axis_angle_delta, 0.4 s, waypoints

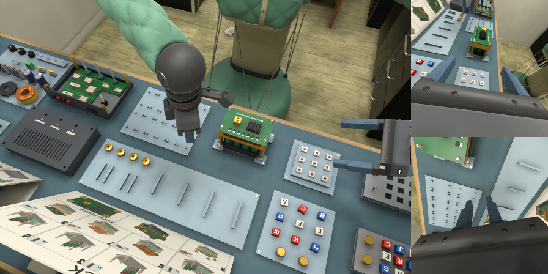R 809 39 109, 0 1 -100, 87 49 0, 29. L 728 373 137, 0 -91 -41, -100 0 0, 96. Base. Camera 1134 222 698, -47 -21 -86, -38 93 -1

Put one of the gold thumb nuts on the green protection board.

right position: 6.4 -8.9 -4.4; rotation: -0.02 -0.02 1.00 21.8
left position: 0.0 0.0 0.0
base: 0.0 0.0 0.0
